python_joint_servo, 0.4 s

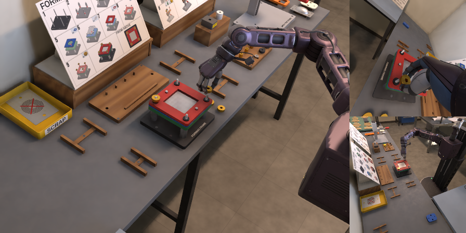R joints 98 52 -98 88 117 -58 -40, 535 -163 142, 1 -1 -100, 35 94 0, 20, tips 13 23 104, 21 55 105, 5 56 105, -8 35 48, -18 34 43. Torso joints 566. Base. Camera 83 892 1080, 34 -64 -69, -82 -56 11
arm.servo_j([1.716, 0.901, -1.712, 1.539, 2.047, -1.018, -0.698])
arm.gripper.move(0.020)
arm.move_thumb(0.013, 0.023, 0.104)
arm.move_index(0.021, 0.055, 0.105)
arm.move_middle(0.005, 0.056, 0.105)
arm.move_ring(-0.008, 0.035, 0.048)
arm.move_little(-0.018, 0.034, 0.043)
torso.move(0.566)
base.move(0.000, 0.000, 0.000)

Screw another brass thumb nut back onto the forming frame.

arm.servo_j([1.689, 0.891, -1.693, 1.533, 2.076, -1.036, -0.764])
arm.gripper.move(0.005)
arm.move_thumb(0.014, 0.038, 0.099)
arm.move_index(0.019, 0.047, 0.103)
arm.move_middle(0.005, 0.047, 0.102)
arm.move_little(-0.018, 0.035, 0.043)
base.move(0.000, 0.000, -0.001)
